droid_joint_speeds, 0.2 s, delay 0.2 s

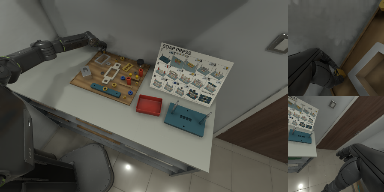R joints 18 125 14 93 123 -81 11, 389 -414 544, 0 0 -100, 100 0 0, 81, tips 13 -10 103, 18 89 104, 3 89 105, -11 90 102, -24 88 86. L joints 43 59 -43 45 53 -42 13, 533 659 28, -8 15 -98, -87 -48 0, 4, tips 13 -29 104, 13 -54 105, 5 -37 60, -8 -33 53, -17 -33 48. Torso joints 790. Base. Camera 399 -290 753, 28 48 -83, 89 -45 4

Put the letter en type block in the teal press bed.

[0.00, 0.00, 0.00, 0.00, 0.00, 0.00, 0.00, 0.00, 0.000, 0.000, 0.000, 0.000, 0.000, 0.000, 0.000, 0.000, 0.000, 0.000, 0.000, 0.000, 0.000, 0.000, 0.000, -0.20, 0.45, 0.08, 0.70, 0.02, -0.31, 0.41, 1.00, 0.000, 0.000, 0.000, 0.000, 0.000, 0.000, 0.000, 0.000, -0.007, 0.000, 0.000, -0.005, -0.001, 0.000, -0.005, 0.000, 0.000, 0.000, 0.00]
